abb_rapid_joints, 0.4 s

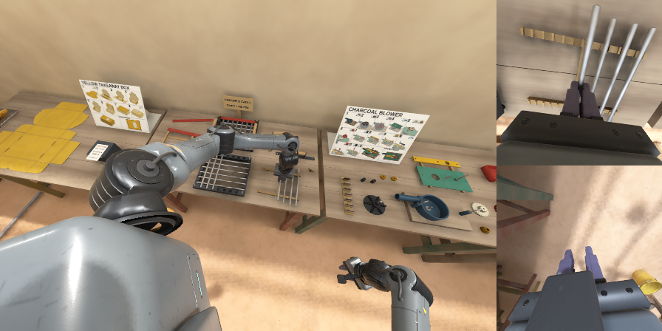R joints 58 10 -79 42 -68 -24 114, 554 -129 875, 0 0 -100, 0 -100 0, 24. L joints 41 40 -53 64 -73 -32 -28, 499 356 880, 1 0 -100, 82 -58 1, 9. Torso joints 593. Base. Head 68 60. Camera 185 62 1710, 19 46 -87, 93 -37 0
T_ROB_R: MoveAbsJ [58.2,10.2,-78.7,41.8,-68.4,-24.0,113.9], vmax, fine, tool0;
T_ROB_R: g_MoveTo 23.9;
T_ROB_L: MoveAbsJ [40.7,40.3,-52.6,64.3,-72.7,-31.5,-28.5], vmax, fine, tool0;
T_ROB_L: g_MoveTo 9.0;
Set_torso [593.2];
Set_base [0.0,0.0,0.0];
Set_head [68.0,60.1];

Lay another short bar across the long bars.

T_ROB_R: MoveAbsJ [58.2,10.1,-78.7,41.7,-68.4,-24.0,113.8], vmax, fine, tool0;
T_ROB_L: MoveAbsJ [38.2,49.5,-53.1,77.1,-75.6,-28.5,-21.3], vmax, fine, tool0;
T_ROB_L: g_MoveTo 0.0;
